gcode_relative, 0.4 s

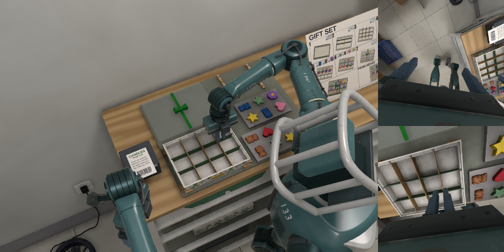R 366 -290 966, 0 0 -100, -77 -64 0, 12. L 477 158 1189, 0 0 -100, 0 -100 0, 110. Base. Camera 186 483 2147, 21 -55 -81, -96 -26 -7

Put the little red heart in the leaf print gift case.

T1 G91 G1 X1.2 Y0.7 Z0.2
